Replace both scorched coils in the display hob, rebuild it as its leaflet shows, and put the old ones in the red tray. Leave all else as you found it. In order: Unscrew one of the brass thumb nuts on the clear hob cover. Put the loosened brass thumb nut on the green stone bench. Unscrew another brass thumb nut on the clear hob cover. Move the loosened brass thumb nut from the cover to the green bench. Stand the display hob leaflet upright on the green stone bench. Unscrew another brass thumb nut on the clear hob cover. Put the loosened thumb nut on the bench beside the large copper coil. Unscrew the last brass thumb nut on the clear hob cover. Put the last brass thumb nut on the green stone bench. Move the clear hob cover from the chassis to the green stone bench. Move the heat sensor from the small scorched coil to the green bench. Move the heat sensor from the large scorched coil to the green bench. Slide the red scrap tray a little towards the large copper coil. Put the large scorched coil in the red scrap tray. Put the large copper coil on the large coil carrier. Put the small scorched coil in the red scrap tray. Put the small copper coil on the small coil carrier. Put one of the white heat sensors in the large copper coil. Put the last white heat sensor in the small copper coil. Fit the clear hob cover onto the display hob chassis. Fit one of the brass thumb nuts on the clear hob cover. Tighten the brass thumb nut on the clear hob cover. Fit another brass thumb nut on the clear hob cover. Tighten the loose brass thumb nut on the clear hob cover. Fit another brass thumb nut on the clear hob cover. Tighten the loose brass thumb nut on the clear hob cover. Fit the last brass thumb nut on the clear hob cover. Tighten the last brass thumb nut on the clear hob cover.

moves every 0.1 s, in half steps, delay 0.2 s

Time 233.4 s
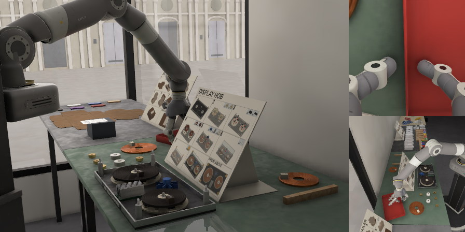C510 R502595647500600500578500562030t500472676i530622659m500526678r470617664e445462598

R494434490500498500500r500505495
R480436468500490500500r500504496
R458454435499480502500r500504496
R444474410499474502500r500503497
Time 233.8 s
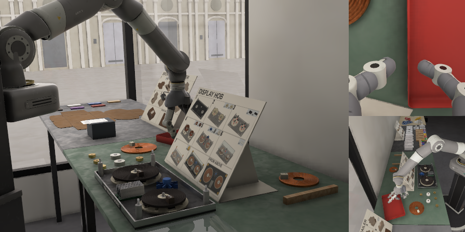C510 R500583644500600500576499565030t500472676i530624657m500526678r470621661e442450594

R441486402499470502500
R439492401499470502500
R442494400497470501500r500503497
R444494397497468501500r500503497
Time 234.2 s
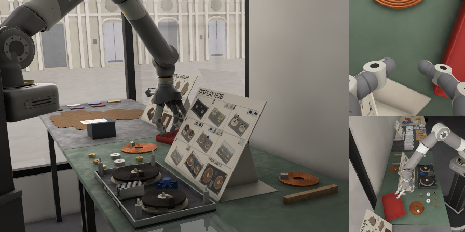C510 R487579623500600501560499580031t500472676i530624657m500526678r470619662e439434582

R446492396496466503500r500503497
R452492394496464503500r500503497
R457494392499464502500r500503497
R462494390499462502500
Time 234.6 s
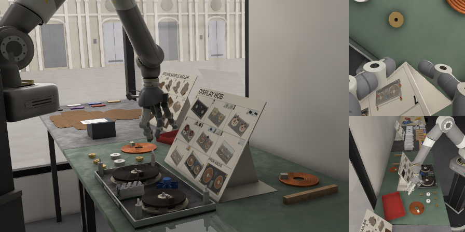C510 R475578600500600500537500593031t500472676i530624657m500526678r470617664e436423569

R469492387497460501500r500505496
R478490387497458501500r500506495
R485490386497456501500r500506495
R496490385497454501500r500505496
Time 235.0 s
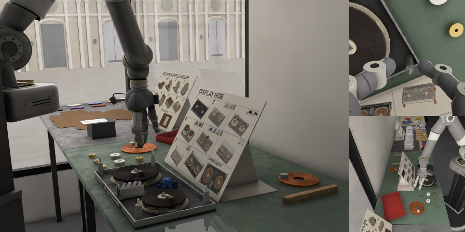C510 R468576575500600499506501600031t500472676i530624657m500526678r470618663e435416553

R506492387497452501500r500505496
R512498399497456501500r500504496
R513510419497464501500
R508522446497476501500r500503497
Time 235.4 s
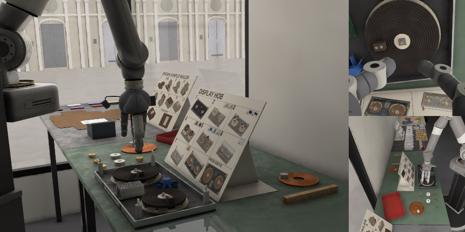C510 R468574550501600499471502596031t500472676i530624657m500526678r470622659e435413537

R505530476498490499500r500503497
R501524494
R500510500
Rr500503497
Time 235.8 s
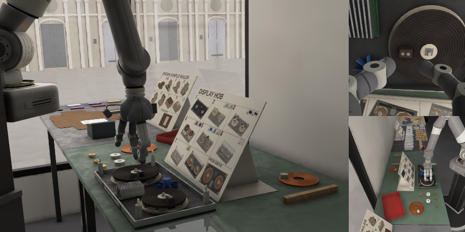C510 R470580543501600498460502592031t500472676i530624657m500526678r470620661e440417533

hold
Rr500503497
R500510500500498500500r500503497
R501524498r500503497
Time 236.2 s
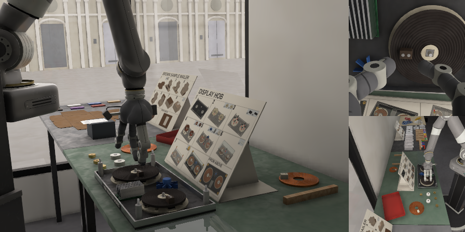C510 R470580543501600498460503592031t500472676i530624657m500526678r470619662e440417534

R501534498r500507494
R503534499500498500500
R503530499r500507493
R501526498r500503497
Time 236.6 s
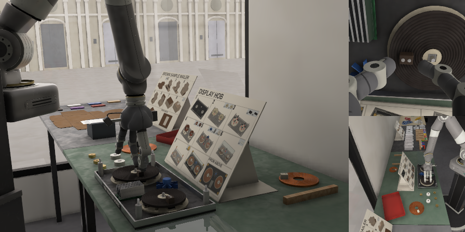C510 R470586543501600498459502591031t500472676i530624657m500526678r470622660e446421536

R498518499r500502498
Rr500503497
R498504499m500501501r500504496
hold
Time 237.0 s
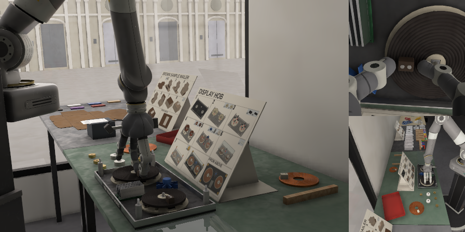C510 R470590543501600498458502591030t500472676i530624657m500525677r470622659e449424538

hold
Rm500498501r500503497
R501502498
Rm500497501
Rm500497501
Rm500496500
Rm500496500
Rm500496500
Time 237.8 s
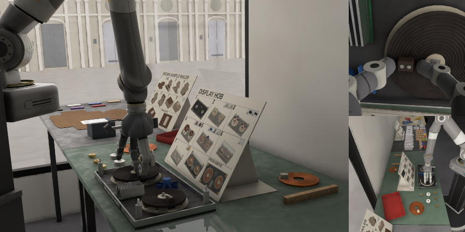C510 R470590543501600498458502591028t500472676i530624657m500523678r470621660e449424537

Rm500496501
hold
Rm500496501
Rm500495500
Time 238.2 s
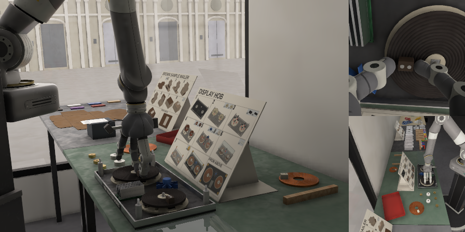C510 R470590543501600498458502591024t500472676i530624657m500519678r470621660e449424538

Rm500499500
Rt500511497i500497503m500483493r500502498
Rt500523491i500493506m500467482r500498501
Rt500531486i500493506m500456472r500495504
Rt500528487i500492506m500457473r500494505
Rt500528487i500492506r500495503
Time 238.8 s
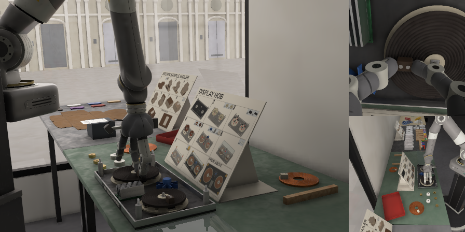C510 R470590543501600498458502591016t500476674i530620661m500515676r470617664e449425538

Ri500492506r500496502
R500496500i500492505r500496502
R500488500i500492505r500492505
R499480497i500492505r500492505
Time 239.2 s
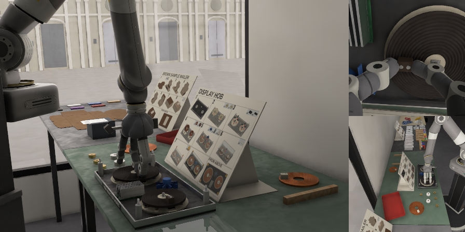C510 R470590543501600498458502591015t500477674i530611668m500515676r470609669e449424538

R499476497i500492505m500456473r500492504
R501476498
R501476498i500497501m500455472r500497501
R499466502500500500500r500496502
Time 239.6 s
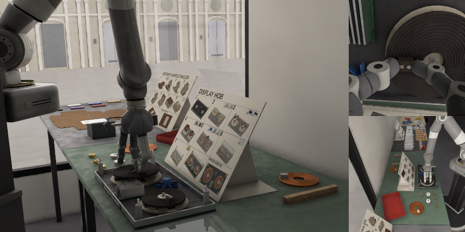C510 R470587543501600497459503591015t500477674i530601674m500516677r470600674e446421537

R499448502
R500434513500504500500i500497501r500497501
R499430535502510501500
R498446568502520501500
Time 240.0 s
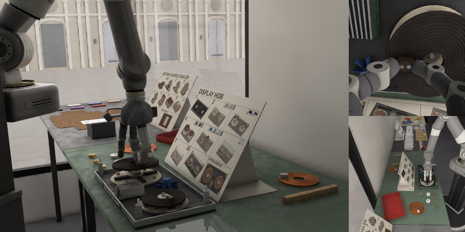C510 R470578543502600497459504591015t500477674i530599675m500515677r470596676e436414534

R497474597502530501500
R497496615502534501500
R498504617502534501500
R497504615502534501500
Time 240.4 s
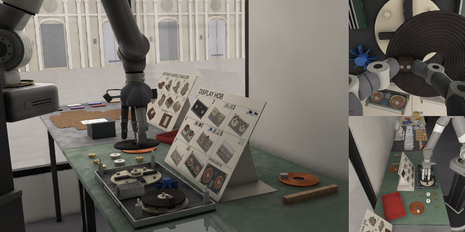C510 R470569560501600497476503597015t500477674i530596676m500515677r470595676e430411543

R497504615504536502500
R497502616504536500500
R497502615503534499500
R497502615503534499500
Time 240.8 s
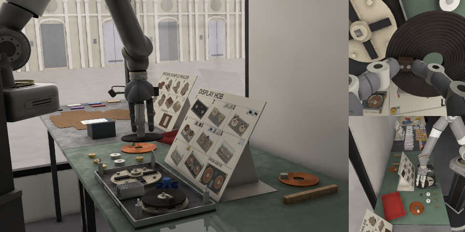C510 R469570586500600497504503600015t500477674i530596676m500515677r470595676e432416558

R497502615504534497500
R502502614504536497500
R509502614504538500500
R524502610504544500500
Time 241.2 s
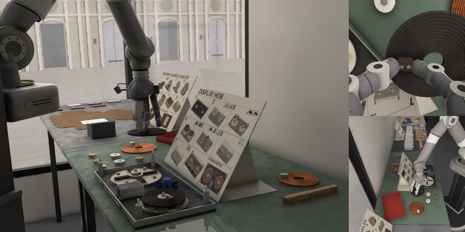C510 R469571611500600497531503595015t500477674i530596676m500515677r470595676e431422573

R547504601504552497500
R571504583504556497500
R592504563504560497500
R605504549504560495500
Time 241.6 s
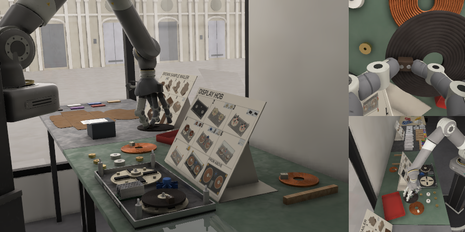C510 R476573635499600498563502577015t500477674i530596676m500515677r470595676e433433587

R607504546503560495500t500526488i500498501m500455470
R603504544503560495500
R600506542503556495500
R586516533503546495500
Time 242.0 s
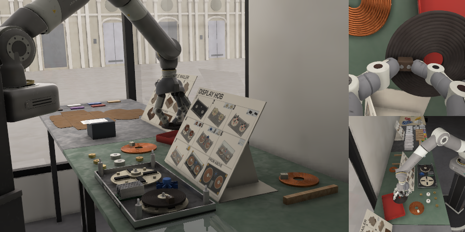C510 R499574646500600498592501540015t500477674i530595676m500515677r470595676e440449595

R558536522503532495500
R531548513502518496500
R512540503
R505524498
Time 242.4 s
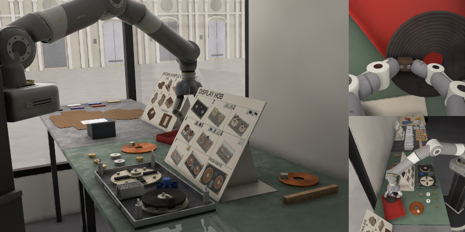C510 R514581653501600498600499509015t500477674i530594676m500515677r470595676e446467600

R502508496
hold
R500496500502500496500
hold
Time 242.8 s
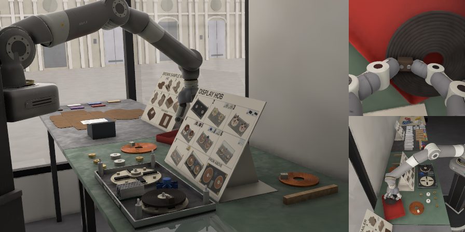C510 R515586653501600499600499508015t500477674i530594676m500515677r470595676e447469600

hold
R501510503502498496500
R500526504501498494500
R498534504
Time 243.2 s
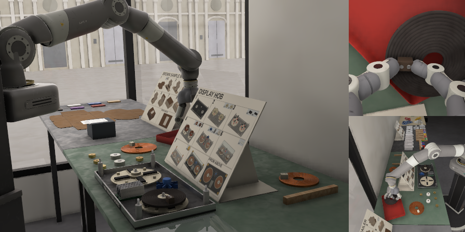C510 R516586653502600500600498508015t500477674i530594676m500515677r470595676e446469600

R501530503
R500522500
R501514498
R500506500
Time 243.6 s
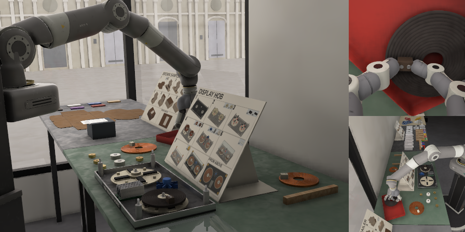C510 R516594654504600499600496509015t500477674i530594676m500515677r470595676e447474602

hold
hold
R500502500500500500500t500520492m500464479
Rt500507498m500487495
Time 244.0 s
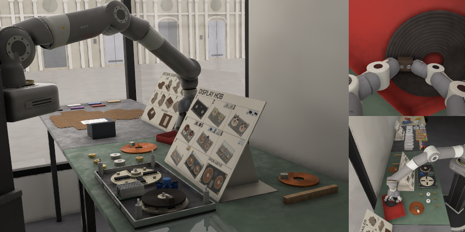C510 R516595654504600500600496509015t500477674i530594676m500515677r470595676e447474602

Rt500499500m500501500
Rt500498500m500502500
Rt500497500m500502500
Rt500496500m500502499
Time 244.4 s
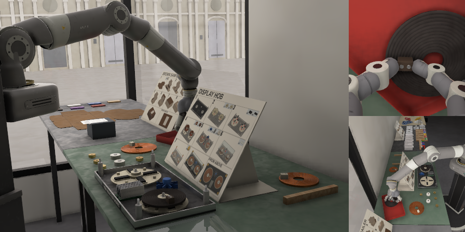C510 R516595654504600500600496509021t500475674i530594676m500519678r470595676e447474601

hold
Rt500497500
R498498499t500497500m500501500
R498484499t500497501
R498464499i500506497m500503501r500505497
R489444499500504500500t500501501i500515492m500505501r500515492
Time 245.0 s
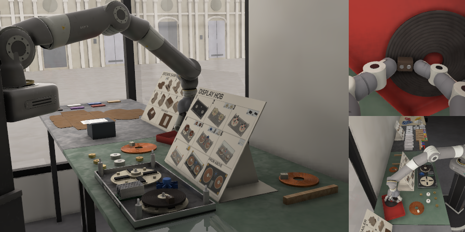C510 R515595654504600500600496509024t500472674i530594676m500520677r470595676e447473601

R473434500500512500500i500517491m500505501r500520488
R435448501501526503500t500501501i500516490r500516490
R401472503500540504500i500515489r500512492
R386488502500548504500i500512491m500501500r500508494
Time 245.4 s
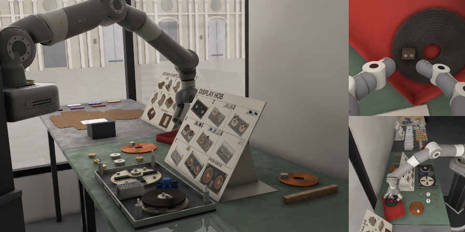C510 R511583654504600500600496502029t500472675i530610668m500525678r470611667e441460601

R381494502500550504500r500507494
R382498500500548504500i500504497r500505496
R382498500500548504500
R385498499500548504500r500502499
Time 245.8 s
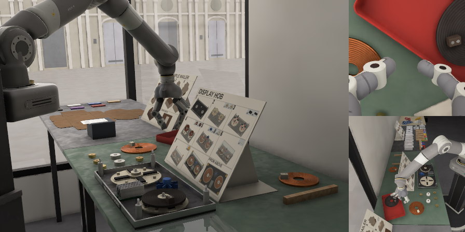C510 R482580655501600501592499462030t500472675i530624658m500526678r470623658e424447605

R388498501500546504500i500501499
R406510501500538504500
R429522499501530503500
R461530499501516503500
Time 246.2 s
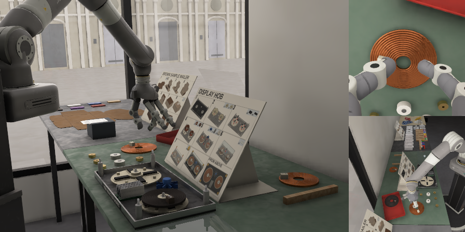C510 R460580655499600502576502435030t500472676i530623658m500526678r470625657e409440607

R484530501499506502500
R496518500
hold
hold
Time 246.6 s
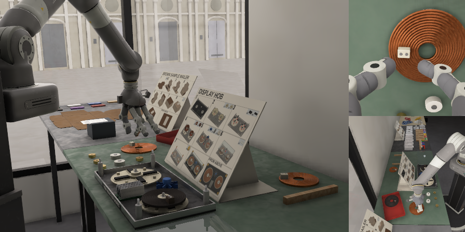C510 R453586655498600502568503426030t500472676i530623658m500526678r470625657e407442609

hold
R501516503501498498500
R497532505
R496536505502498501500
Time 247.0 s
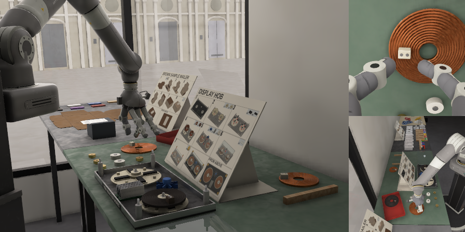C510 R453586655498600502568503427030t500472676i530623658m500526678r470625657e407443609

R499532502
R500530500
R499522502
R500512500
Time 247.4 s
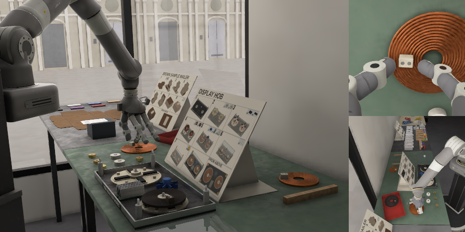C510 R452595655498600502569503428030t500472676i530623658m500526678r470625657e409448612

hold
Rm500501501
hold
Rt500503500m500498501
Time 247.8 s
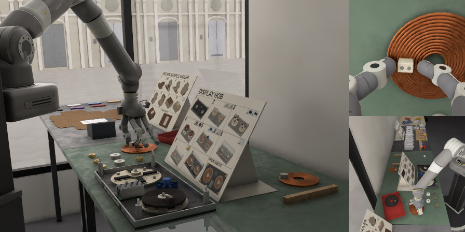C510 R452596655498600503569503428029t500472676i530623658m500525677r470625657e410449612

Rt500504500m500497501
Rm500497501
Rt500501500m500496500
Rt500499500m500496500
Rm500496500
